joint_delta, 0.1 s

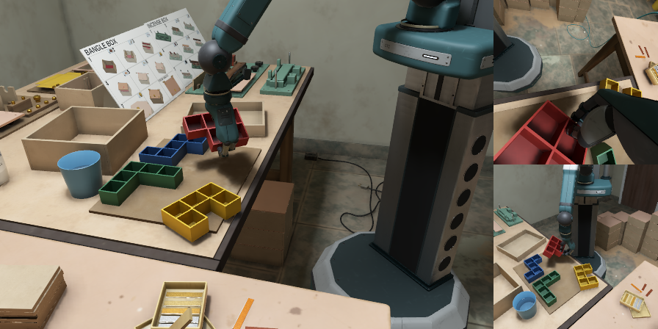R joints 10 60 83 37 -90, 587 -130 95, -10 -59 -80, 13 79 -60, 0, tips 16 42 122, 21 53 124, 4 54 124. Torso joints 749. Base. Camera 982 706 555, -42 -76 -49, -87 50 -3

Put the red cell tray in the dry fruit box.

R518517459519670500t505531482i498478488m501489494 B500500500
